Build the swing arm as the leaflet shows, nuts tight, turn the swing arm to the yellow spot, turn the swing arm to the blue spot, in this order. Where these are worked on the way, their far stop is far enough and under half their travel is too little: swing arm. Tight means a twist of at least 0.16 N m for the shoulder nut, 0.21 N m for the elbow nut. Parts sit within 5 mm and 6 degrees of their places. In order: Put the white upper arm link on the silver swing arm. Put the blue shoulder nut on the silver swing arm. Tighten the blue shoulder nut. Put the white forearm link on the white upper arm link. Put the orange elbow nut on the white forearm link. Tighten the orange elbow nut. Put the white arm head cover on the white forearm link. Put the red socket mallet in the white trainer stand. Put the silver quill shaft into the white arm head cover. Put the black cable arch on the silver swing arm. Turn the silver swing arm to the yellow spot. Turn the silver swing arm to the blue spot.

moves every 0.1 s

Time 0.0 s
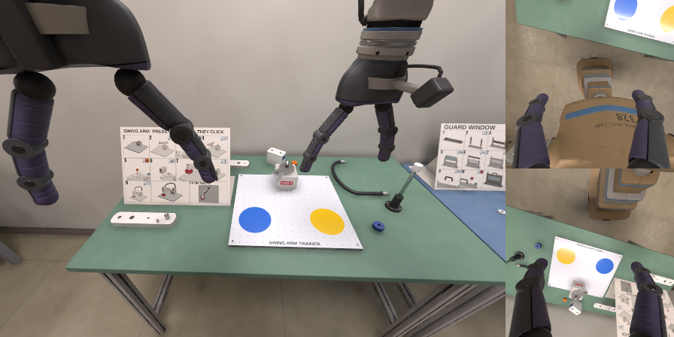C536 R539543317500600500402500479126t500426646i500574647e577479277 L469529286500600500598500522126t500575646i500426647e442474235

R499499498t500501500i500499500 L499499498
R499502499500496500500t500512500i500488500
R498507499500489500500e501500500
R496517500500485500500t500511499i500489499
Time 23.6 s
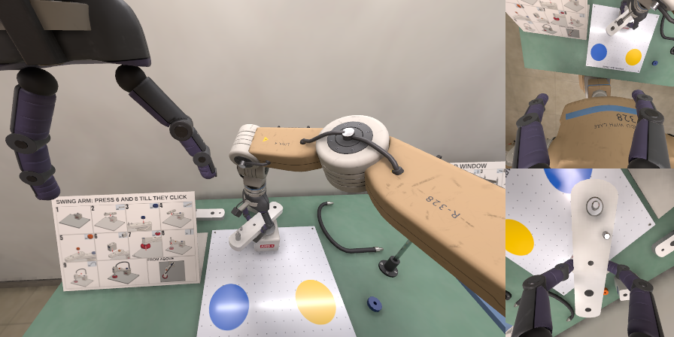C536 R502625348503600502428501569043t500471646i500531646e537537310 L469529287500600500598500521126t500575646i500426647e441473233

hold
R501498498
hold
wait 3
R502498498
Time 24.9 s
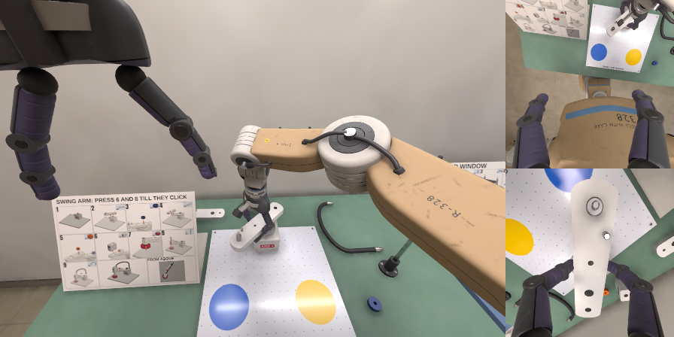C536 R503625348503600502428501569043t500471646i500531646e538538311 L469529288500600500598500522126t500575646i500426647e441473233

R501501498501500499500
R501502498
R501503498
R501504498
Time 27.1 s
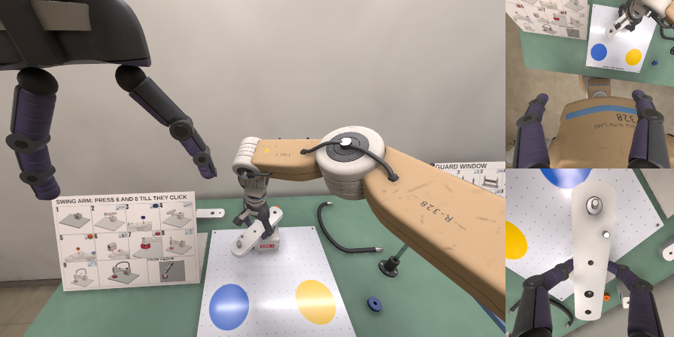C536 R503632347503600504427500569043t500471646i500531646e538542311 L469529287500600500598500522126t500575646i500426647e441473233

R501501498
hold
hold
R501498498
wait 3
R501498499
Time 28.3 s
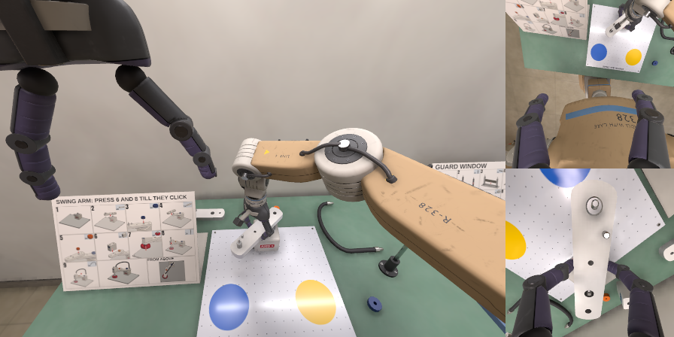C536 R503633348503600504427500569043t500471646i500531646e538542311 L469529287500600500598500522126t500575646i500426647e441473233

R499498499
R500498498
R501498498
R501498498
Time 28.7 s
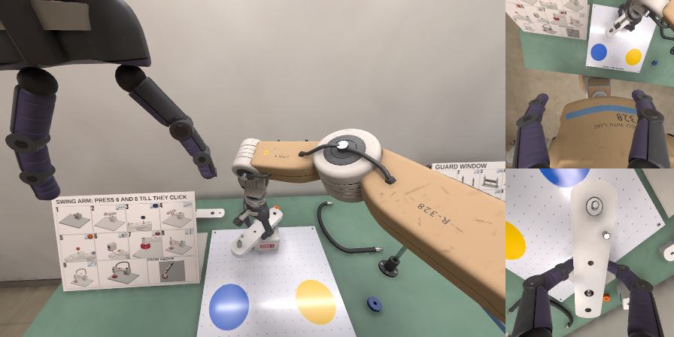C536 R503633348503600504428500569043t500471646i500531646e537543311 L469529287500600500598500522126t500575646i500426647e441473233

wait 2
R501498498
R501500498
R501502498
R501503498
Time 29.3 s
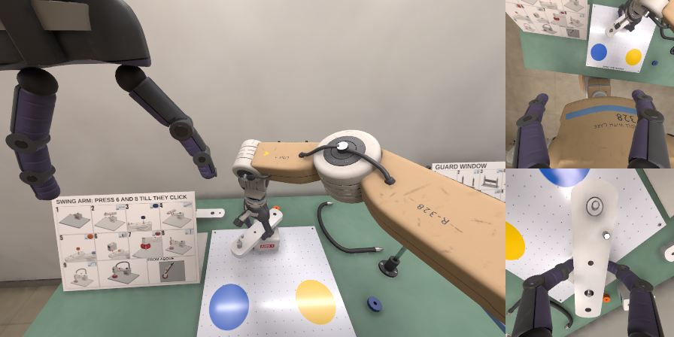C536 R503634348503600504428500569043t500471646i500531646e537543311 L469529287500600500598500522126t500575646i500426647e441473233

R501503498
R501503498
R501502498
hold
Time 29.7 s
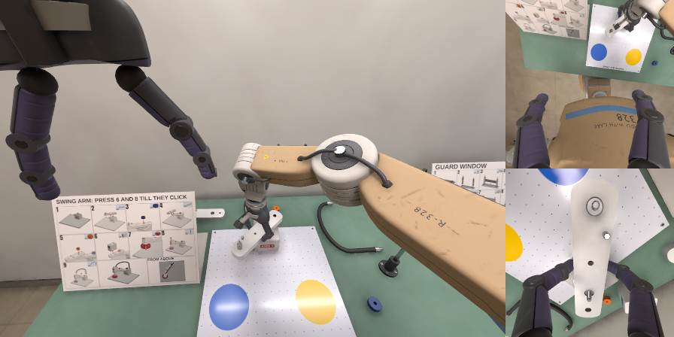C536 R503636348503600504428500569043t500471646i500531646e537545310 L469529287500600500598500522126t500575646i500426647e441473233

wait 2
R501500498t500515496i500476493
Rt500503499i500496499
Rt500498500i500502500
Rt500496500i500503500
Rt500491500i500507500
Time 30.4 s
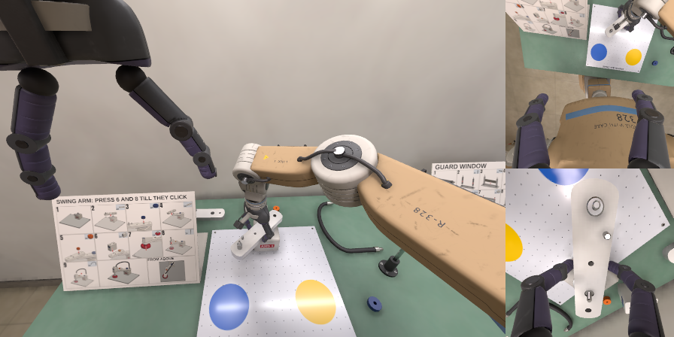C536 R503636348503600504428500569050t500468646i500534646e537545311 L469529288500600500598500522126t500575646i500426647e441473233

Rt500484500i500514500
Rt500489500i500511500
Ri500506500
hold
Ri500499500
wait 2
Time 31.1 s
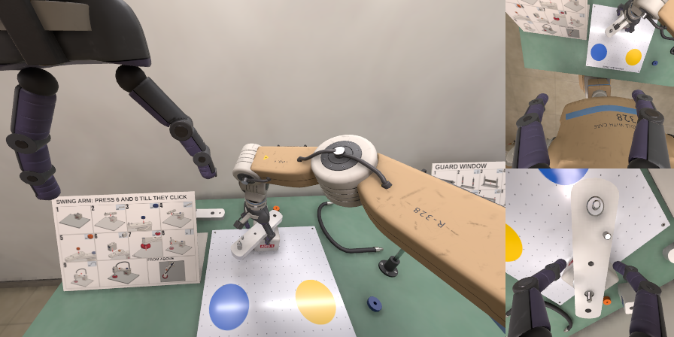C536 R503636348503600504428500569072t500455646i500544647e537545311 L469529288500600500598500522126t500575646i500426647e441473233

R500495498
R500487499
R502478497
R504470494
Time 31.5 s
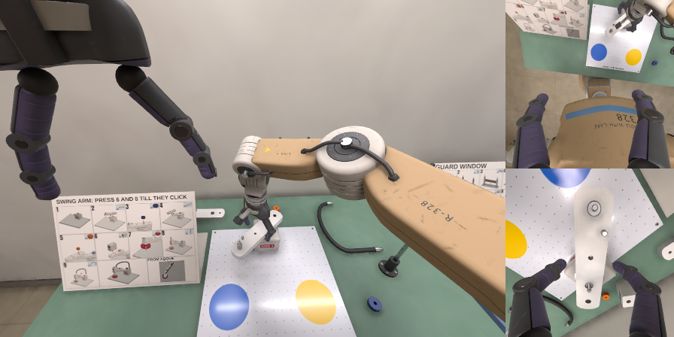C536 R503630347503600504427499569072t500455646i500544647e538542311 L469529288500600500598500522126t500575646i500426647e441473233

R511468486499497500500e521473506
R520473473499488500500 Le503503501
R528479462499479499500
R531484459499471499500e544479504
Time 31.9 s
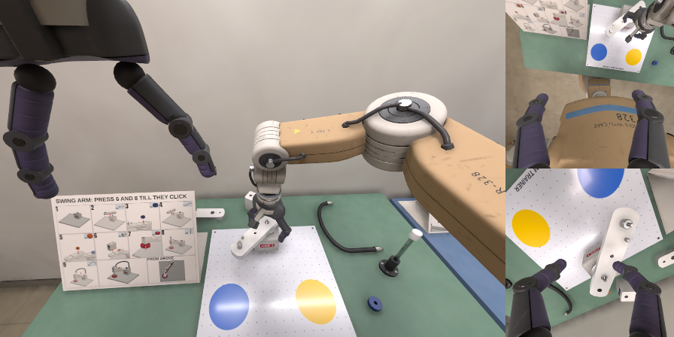C536 R512619336502600505414499551072t500455646i500544647e554530315 L469528287500600500598500522126t500575646i500426647e441473232

R532487460499466499500
R534491460498463499500
R536494462498460498500
R540498464498456498500
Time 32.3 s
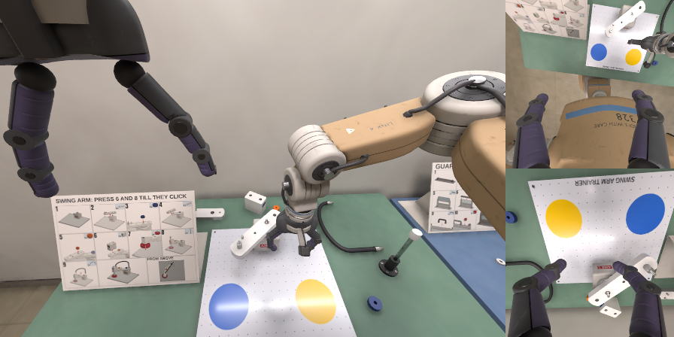C536 R527616320501600506400501497072t500455646i500544647e572523314 L469528288500600500598500522126t500575646i500426647e441473233

R543502468498453498500e541495493
R545505474498451498500
R547508479498449498500
R548511482498450498500
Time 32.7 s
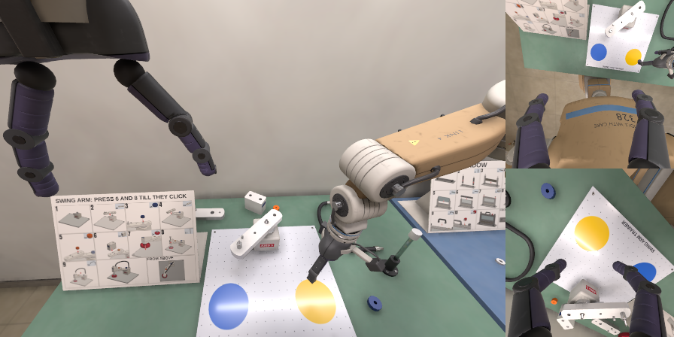C536 R547618310499600504429502430072t500455646i500544647e591523310 L469528288500600500598500522126t500575646i500426647e441473233

R548513485498451498500e547512482
R546515490499453498500
R544517494499455498500
R546522496499456498500
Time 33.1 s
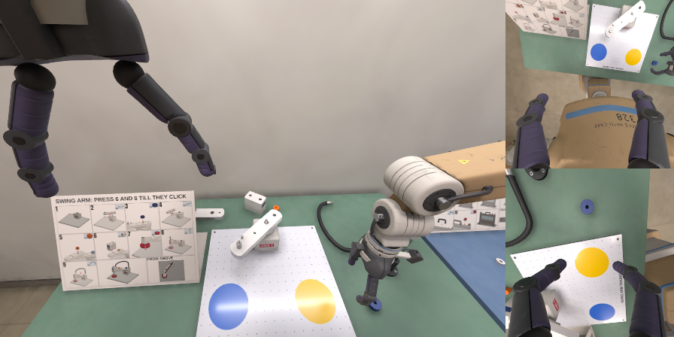C536 R567626307499600501490501401072t500455646i500544647e611530301 L469528288500600500598500522126t500575646i500426647e441473233

R545525497499458499500
R541525498500462499500e531526471
R535524499501467499500
R527522499501472499500
